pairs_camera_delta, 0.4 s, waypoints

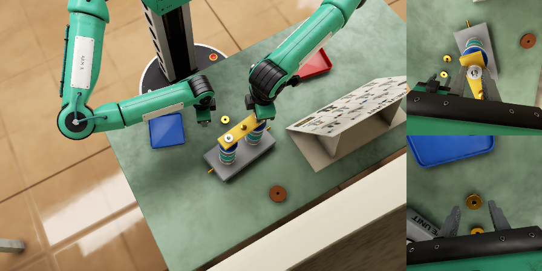R 2 -68 1216, 5 36 93, -11 -93 36, 50. L 165 -63 993, 4 36 93, 16 92 -36, 27. Base. Camera 1155, -5 -36 -93

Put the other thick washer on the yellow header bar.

R: position x=+0 y=+0 z=-1 rotation rx=-0.1 ry=+0.0 rz=+0.0 | L: position x=+0 y=+2 z=+6 rotation rx=+0.3 ry=-0.2 rz=+0.0 grip=-13 | base forward=+0 left=+0 turn_left=+0.0
